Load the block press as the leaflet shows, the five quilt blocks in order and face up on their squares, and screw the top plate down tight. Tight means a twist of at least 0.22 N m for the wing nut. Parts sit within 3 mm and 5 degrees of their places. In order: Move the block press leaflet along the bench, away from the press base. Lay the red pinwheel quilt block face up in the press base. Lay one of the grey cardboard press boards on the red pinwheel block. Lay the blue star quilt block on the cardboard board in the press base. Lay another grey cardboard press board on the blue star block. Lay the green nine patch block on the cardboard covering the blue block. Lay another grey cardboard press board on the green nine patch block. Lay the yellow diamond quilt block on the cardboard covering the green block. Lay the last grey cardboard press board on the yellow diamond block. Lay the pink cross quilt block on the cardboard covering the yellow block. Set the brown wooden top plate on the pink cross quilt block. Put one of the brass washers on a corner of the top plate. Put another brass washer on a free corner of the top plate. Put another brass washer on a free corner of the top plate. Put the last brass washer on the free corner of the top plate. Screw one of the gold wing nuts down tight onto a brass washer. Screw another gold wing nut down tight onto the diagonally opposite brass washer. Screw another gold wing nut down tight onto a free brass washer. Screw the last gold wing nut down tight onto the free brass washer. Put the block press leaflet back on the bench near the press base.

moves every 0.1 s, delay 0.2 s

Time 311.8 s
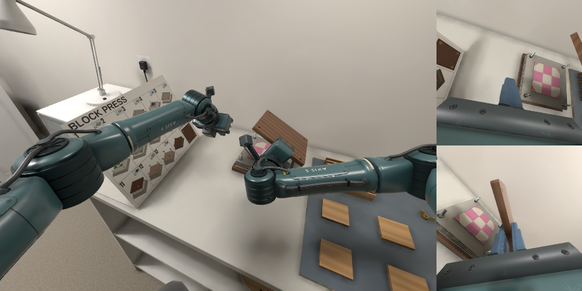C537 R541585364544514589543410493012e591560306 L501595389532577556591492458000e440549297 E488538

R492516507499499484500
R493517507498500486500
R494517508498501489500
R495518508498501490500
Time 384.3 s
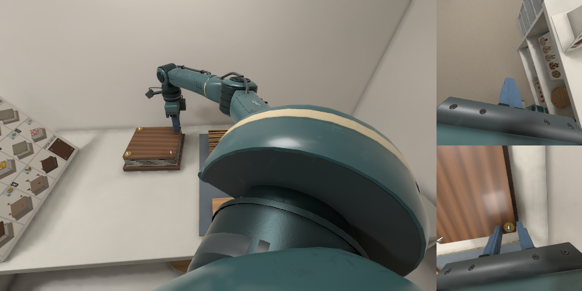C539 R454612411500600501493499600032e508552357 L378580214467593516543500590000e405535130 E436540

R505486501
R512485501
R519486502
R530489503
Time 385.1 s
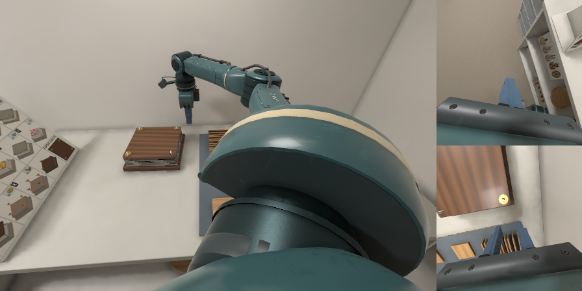C539 R469602412500600501493499600032e522548357 L379580214467593516543500590000e405535130 E436540

R548502502
R547501503
R546502503
R548502503
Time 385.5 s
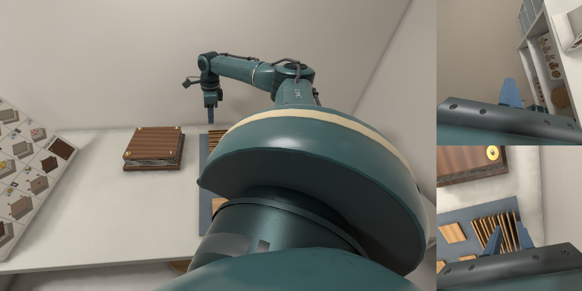C539 R491603413500600502493498600032e539543355 L378580214467593516543500590000e405536130 E436540

R550501502499500499500
R551501503
R550501504
R548500504e517492490
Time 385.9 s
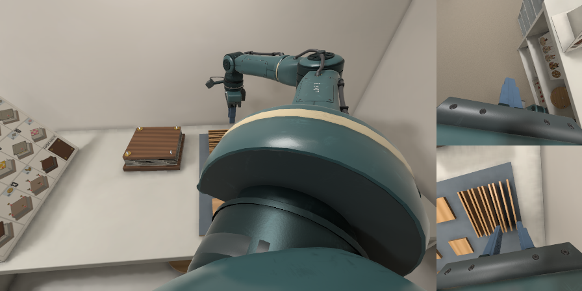C539 R512604414500600501493499600032e550537350 L378580214467593516543500590000e405536130 E436540

R546500503
R544500503
R544502503
R543504504
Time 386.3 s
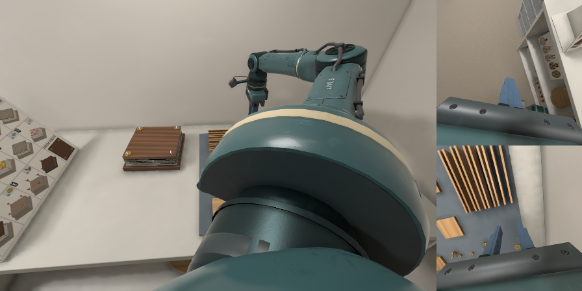C539 R532604416500600501493499600032e557533346 L379580214467593516543500590000e405535130 E436540

R541507505
R538510504
R534512503
R528511502
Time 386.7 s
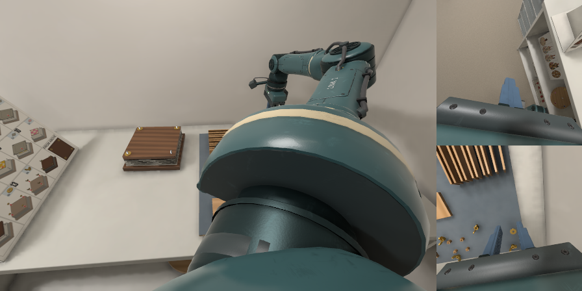C539 R550606417500600501493500600032e560531344 L378580214467593516543500590000e405535130 E436540

R522509502
R515506501
R509504501
R505502500
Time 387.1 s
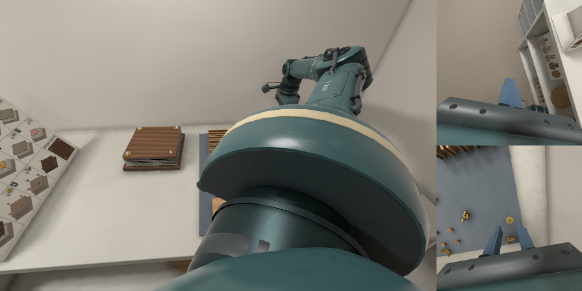C539 R562610418500600501493499600032e559533345 L378580214467593516543500590000e405535130 E436540

hold
hold
hold
R500503500
R501507500500501500500
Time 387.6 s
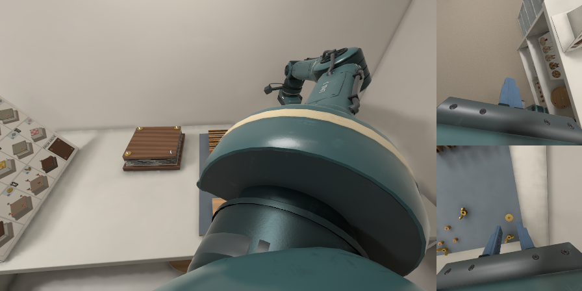C539 R563611418501600501493499600032e559534346 L378580214467593516543500590000e405535130 E436540

R501513500
R502518500
R501520500
R501519501
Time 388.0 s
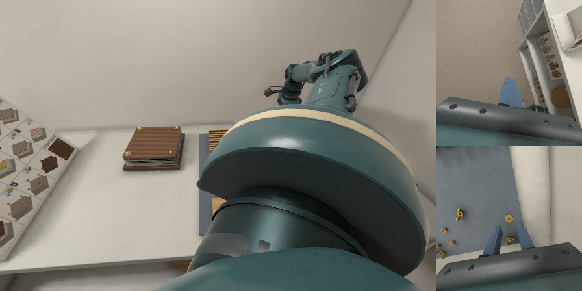C539 R564615418501600501493499600032e558535346 L379580214467593516543500590000e405535130 E436540

R500516500
R500512500
R500508500
R500505500
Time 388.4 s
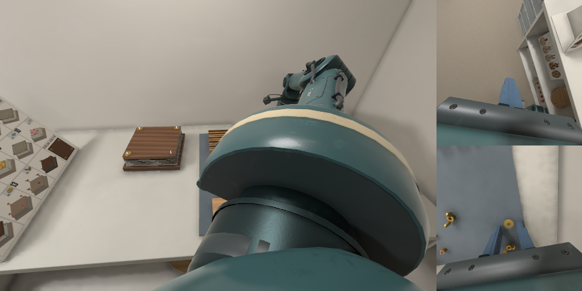C539 R564623418500600501493500600032e554539348 L379580214467593516543500590000e405535130 E436540

hold
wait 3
R500501499
R500502499
R500502500
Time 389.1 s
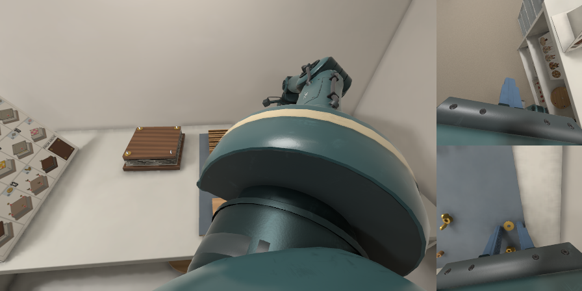C539 R564625418501600501493499600032e553540349 L379580214467593516543500590000e405535130 E436540

R499502501
hold
R500501500
hold
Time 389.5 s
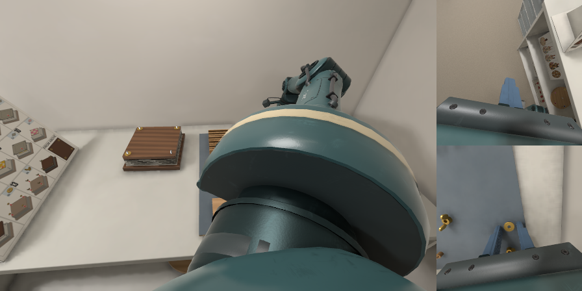C539 R564625418501600501493499600032e552540349 L379580214467593516543500590000e405535130 E436540

R501501499
R501502499
R500500500
R500500500
hold
